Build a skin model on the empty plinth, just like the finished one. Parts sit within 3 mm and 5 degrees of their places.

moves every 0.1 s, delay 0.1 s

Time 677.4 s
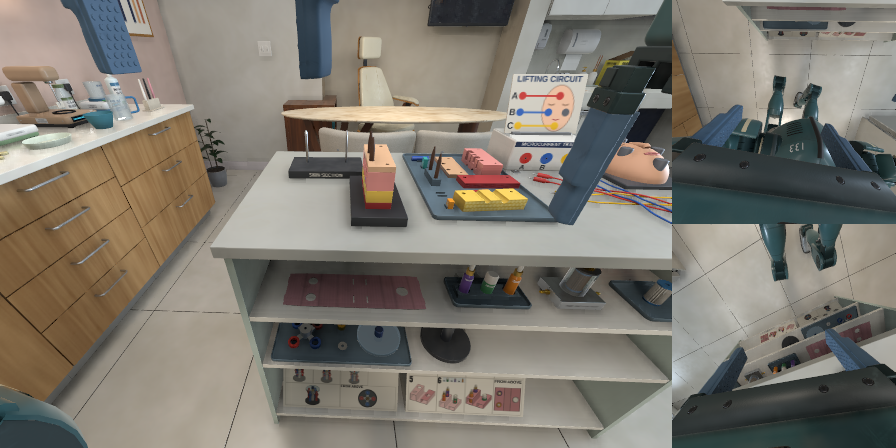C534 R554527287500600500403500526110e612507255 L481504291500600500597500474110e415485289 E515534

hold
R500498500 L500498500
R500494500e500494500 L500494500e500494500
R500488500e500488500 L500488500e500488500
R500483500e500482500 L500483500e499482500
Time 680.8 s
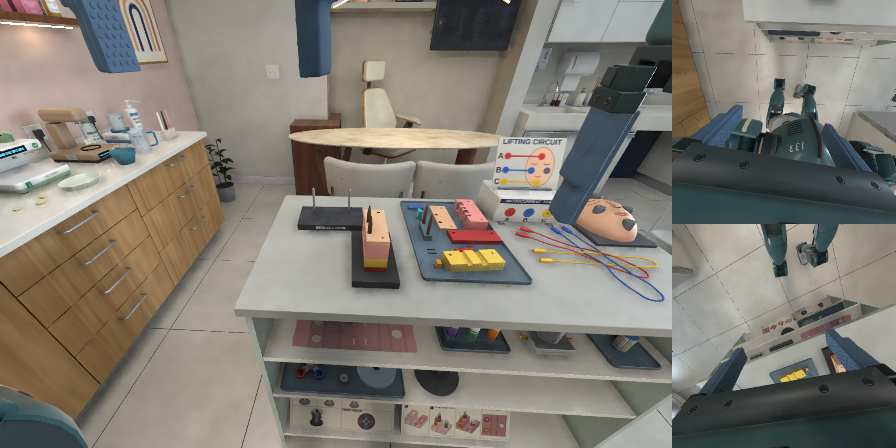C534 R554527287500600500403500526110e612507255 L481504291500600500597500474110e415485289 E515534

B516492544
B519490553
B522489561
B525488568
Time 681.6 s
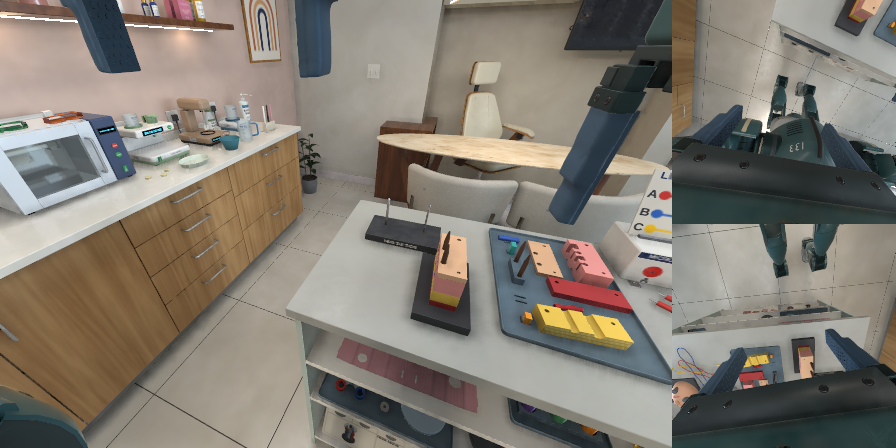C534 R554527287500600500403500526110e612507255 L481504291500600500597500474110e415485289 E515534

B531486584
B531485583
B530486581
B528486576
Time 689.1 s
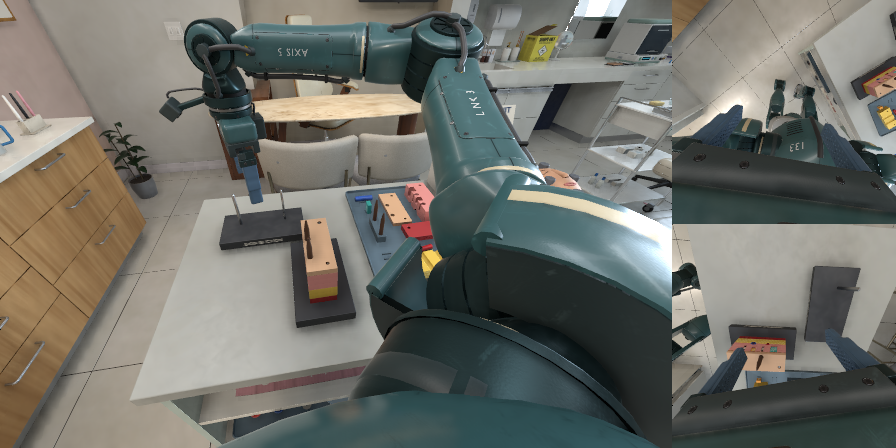C540 R457568359501600500460500592110e531517350 L433501238500600500562500579110e409482177 E448540

R499504509500510500500
R498503508500508500500
R498502507500507500500
R499501505501506500500
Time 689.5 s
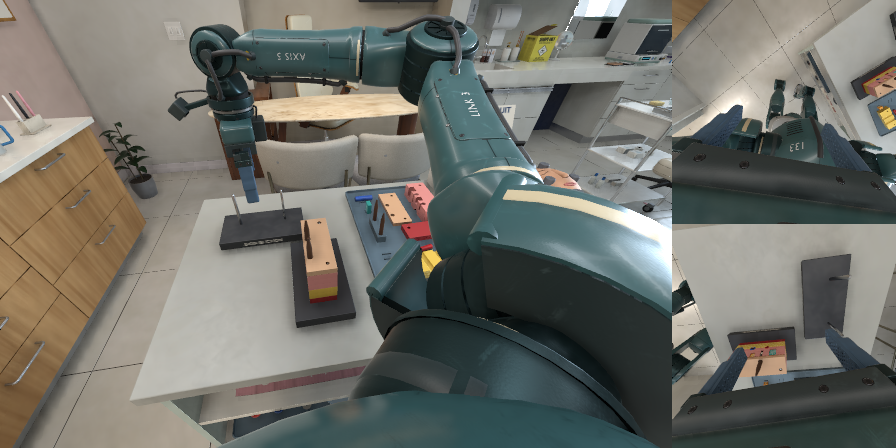C540 R457570363501600499473501596110e530517350 L433501238500600500562500579110e409482177 E448540

R499500504501505500500
R499500503500503500500
R499500502500502500500
hold
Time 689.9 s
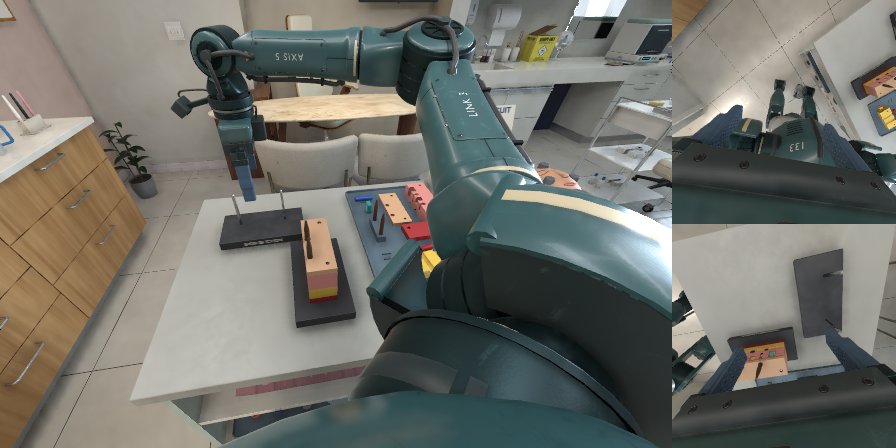C540 R456570364501600500479500598110e530517350 L433501238500600500562500579110e409482177 E448540

hold
hold
R503500501
R506500502
R511500504
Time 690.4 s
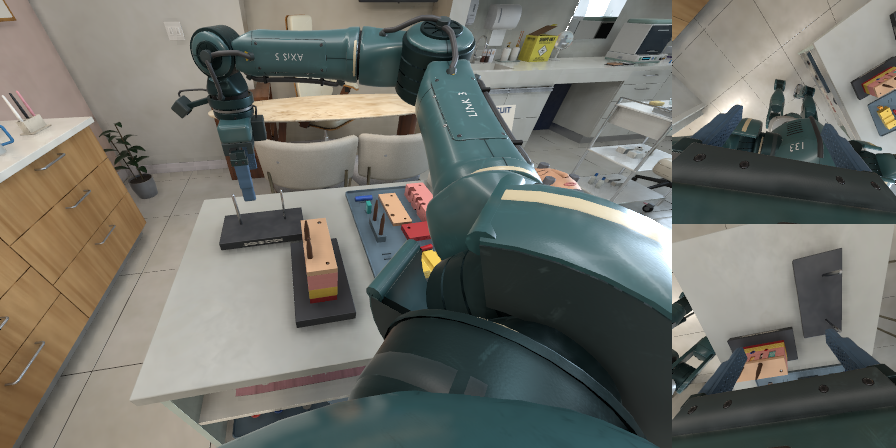C540 R457570365501600500480500598110e531517351 L433501238500600500562500579110e409482177 E448540

R516500504500500500496
R522500505
R527500506500500500495
R531500507
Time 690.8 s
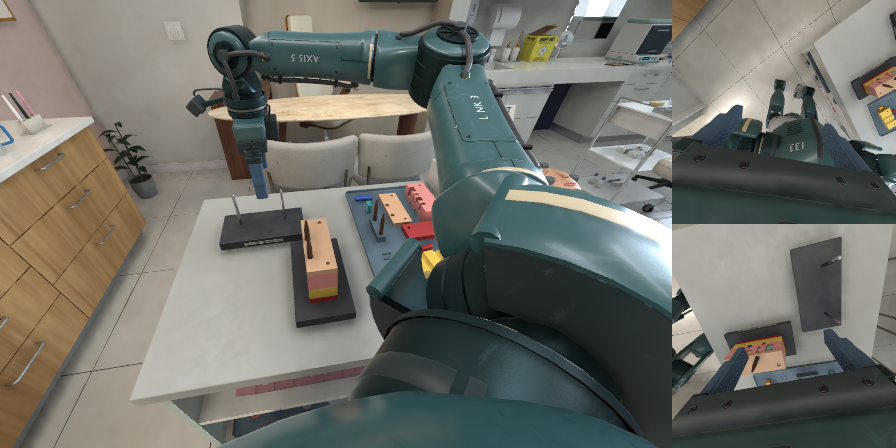C540 R464570367500600500479500598102e539520351 L433501238500600500562500579110e409482177 E448540

R534500508499500500496
R537500510
R540501510500500500495
R543501511
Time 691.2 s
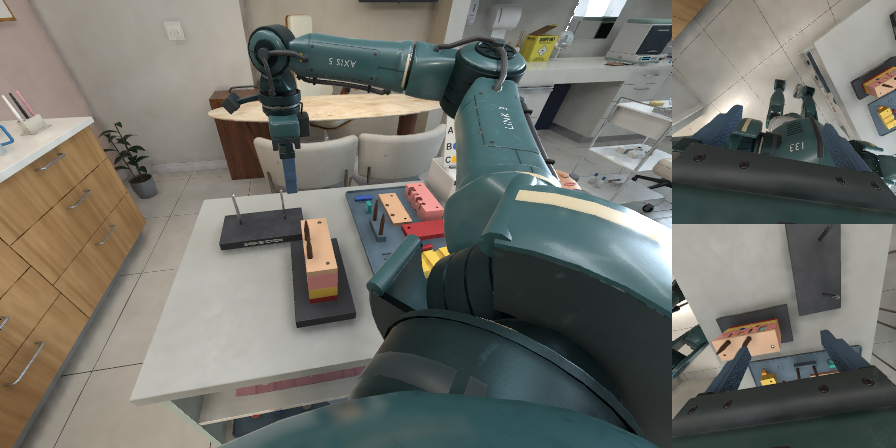C540 R479570370500600500479500598094e553525349 L433501238500600500562500579110e409482177 E448540

R544502511500500500496
R546505511
R547508511500500499496
R548510511
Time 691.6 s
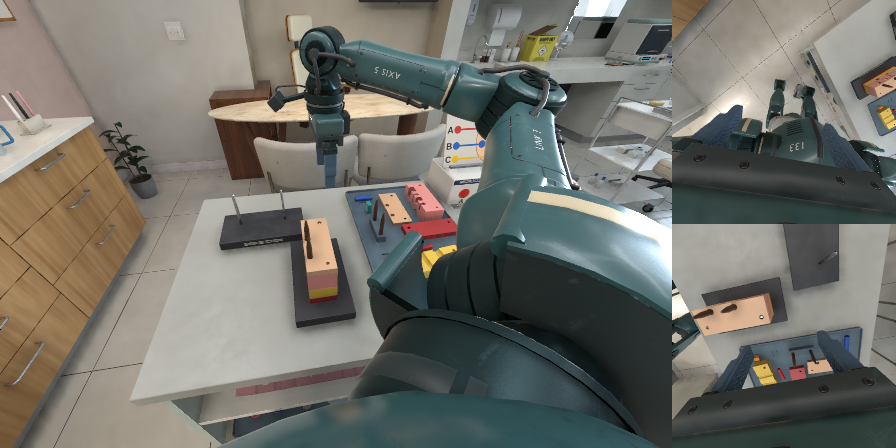C540 R498572375500600500479500598085e567534344 L433501238500600500562500579110e409482177 E448540

R548512512500500499496
R548514512
R548516511500500500496
R548518511e521527481
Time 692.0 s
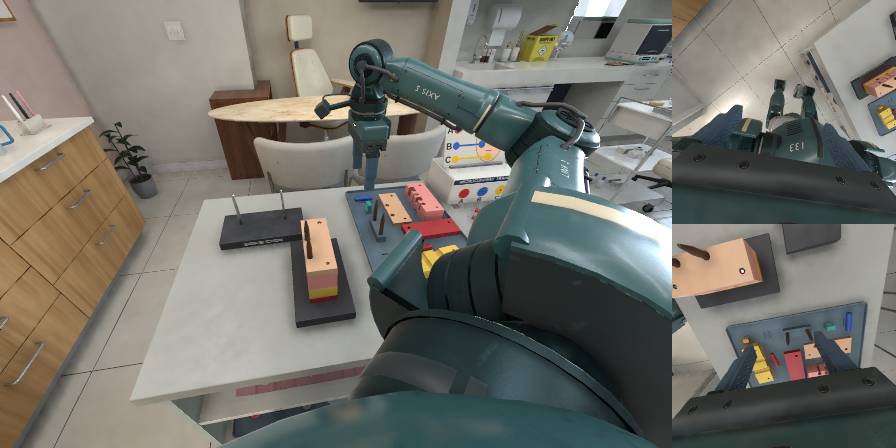C540 R518577380500600500479500598077e578545337 L433501238500600500562500579110e409482177 E448540

R547521511500500500495
R544522510e517515481
R542523510500500499496
R540522509
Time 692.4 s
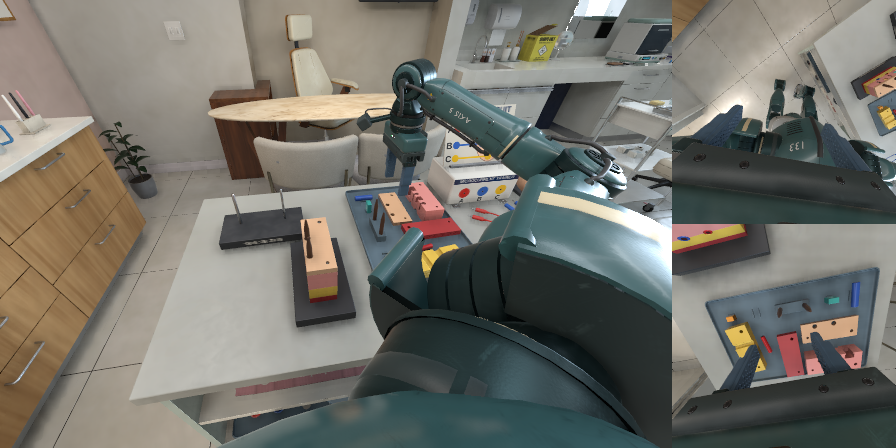C540 R537586384500600500479500598068e586553329 L433501238500600500562500579110e409482176 E448540

R536522509
R531520508
R527520507
R522518505
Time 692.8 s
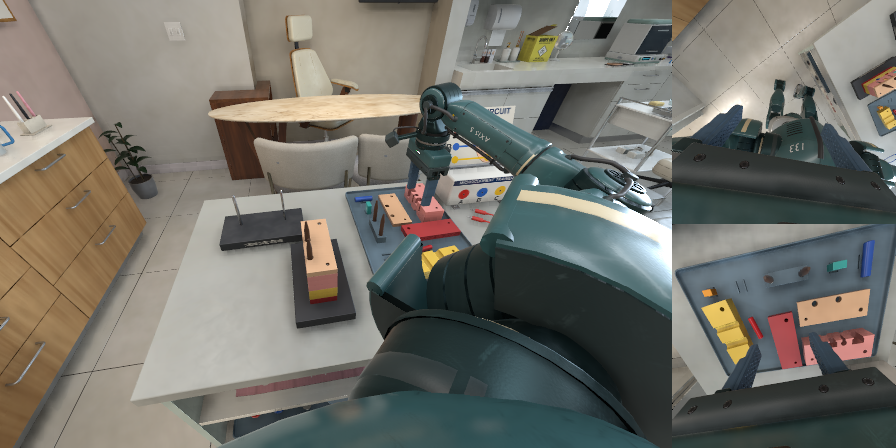C540 R552595387500600500479500598068e589556324 L433502238500600500562500579110e409482176 E448540

R518517504
R513516503
R508515501
R504513500
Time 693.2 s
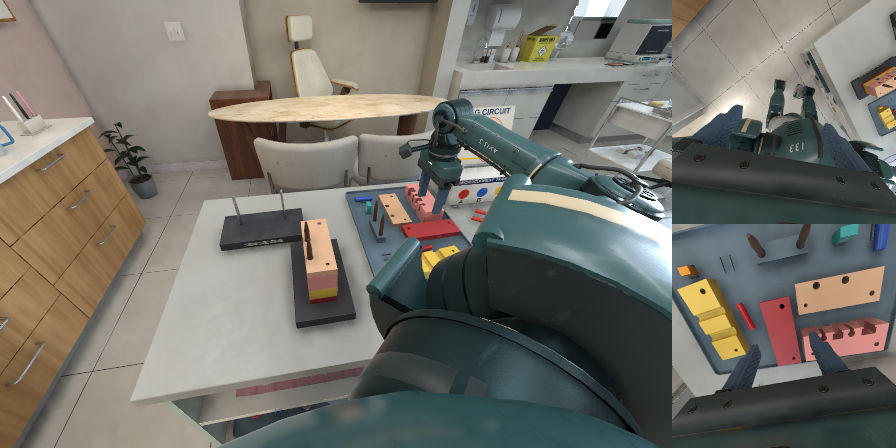C540 R559602389500600500479500598068e591557321 L433502238500600500562500579110e409482176 E448540

R501510500
R500507500
R500505500
hold
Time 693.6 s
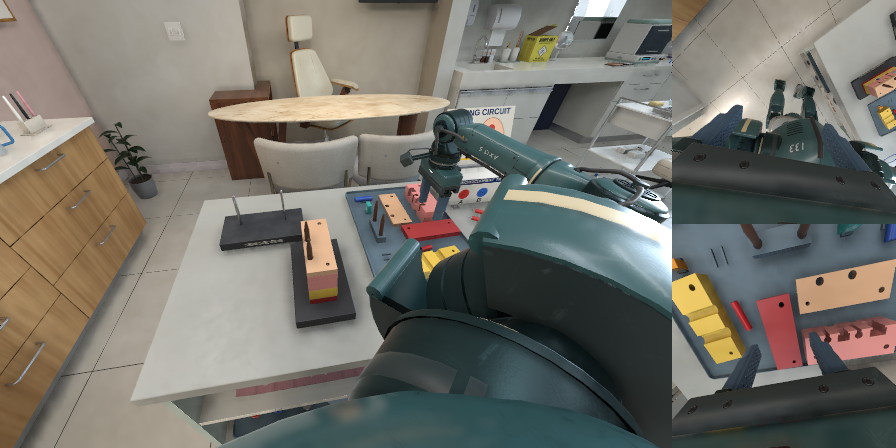C540 R560606389500600500479500598068e591557321 L433502238500600500562500579110e409482176 E448540

hold
hold
R499501499500500500503
R499503498500500500497
R500505498500501500500
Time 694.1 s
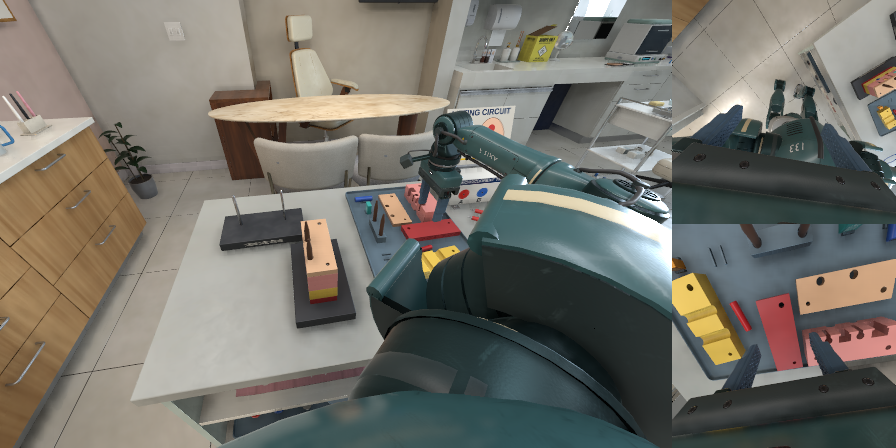C540 R559607389500600500479500598071e591557321 L433502238500600500562500579110e409482177 E448540

R500507498
R500509498
R500510497
R500512498
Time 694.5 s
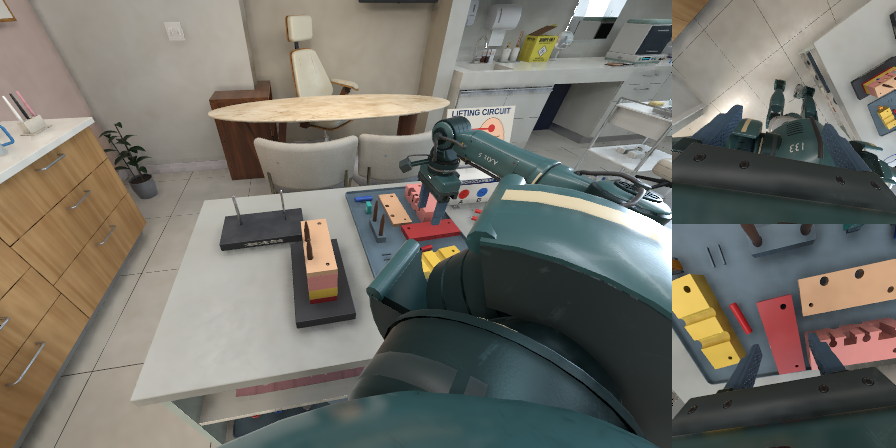C540 R559610388500600500480500598065e592558320 L433502238500600500562500579110e409482177 E448540

R500513499
R501514499e500505499
R501514499
R500514500
